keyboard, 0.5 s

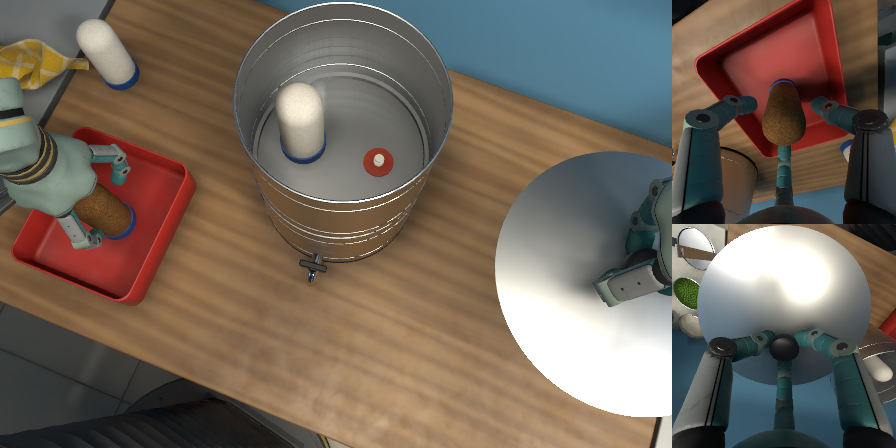R 236 432 78, 0 100 0, -84 0 54, 22, tips 0 -20 146, 17 12 146, -14 9 146. L -301 695 208, 0 100 0, -97 0 26, 70, tips 0 43 146, 37 -21 146, -37 -21 146. Camera 797, 1 97 25, 100 -1 0

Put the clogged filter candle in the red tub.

R> x15 L> a1 r27
